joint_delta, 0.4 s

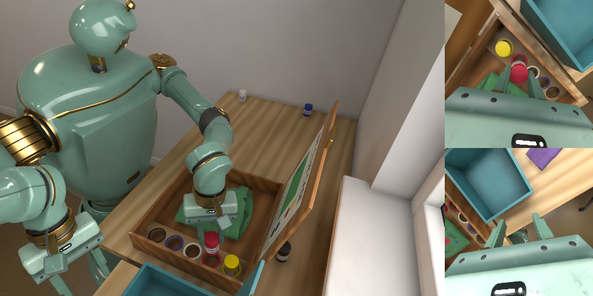R joints 143 78 -111 130 -123 110 28, 446 -345 163, 23 -5 -97, -22 -98 0, 55. L joints 93 -15 -59 59 105 -131 -121, 571 -119 109, 9 -10 -99, -79 -61 0, 33. Torso joints 182. Base. Camera 778 -419 672, -40 67 -63, 85 53 1

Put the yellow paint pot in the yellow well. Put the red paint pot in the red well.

R500498500500500501502500 L479491498484459531463490 B500500500
